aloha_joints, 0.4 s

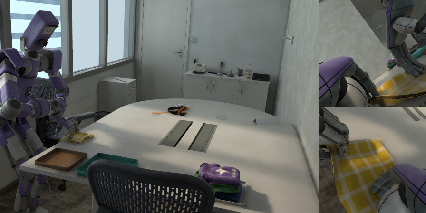R joints 66 42 -85 125 22 -75 63, 340 -61 25, -19 -8 -98, 90 38 -21, 68, tips 15 6 124, 22 88 125, 4 88 125, -12 89 122. L joints 21 42 -70 111 -86 -56 110, 343 66 24, 70 -19 -69, -67 18 -72, 10, tips 15 -35 124, 21 -59 125, 4 -60 125, -13 -58 122. Torso joints 436. Base. Camera 1461 -1782 782, -26 93 -26, 96 28 6
[0.368, 0.733, -1.219, 1.935, -1.494, -0.982, 1.918, 0.10, 0.015, -0.035, 0.124, 0.021, -0.059, 0.125, 0.004, -0.060, 0.125, -0.013, -0.058, 0.122, 1.158, 0.735, -1.486, 2.175, 0.386, -1.301, 1.094, 0.70, 0.015, 0.006, 0.124, 0.022, 0.088, 0.125, 0.004, 0.088, 0.125, -0.012, 0.089, 0.122, 0.436, 0.000, 0.000, 0.000]

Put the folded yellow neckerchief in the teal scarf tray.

[0.363, 0.737, -1.217, 1.946, -1.472, -0.977, 1.901, 0.00, 0.015, -0.040, 0.124, 0.021, -0.053, 0.125, 0.004, -0.053, 0.125, -0.013, -0.051, 0.122, 1.159, 0.735, -1.486, 2.172, 0.390, -1.299, 1.093, 0.71, 0.015, 0.006, 0.125, 0.022, 0.088, 0.125, 0.004, 0.090, 0.125, -0.012, 0.088, 0.122, 0.436, 0.000, 0.000, 0.000]
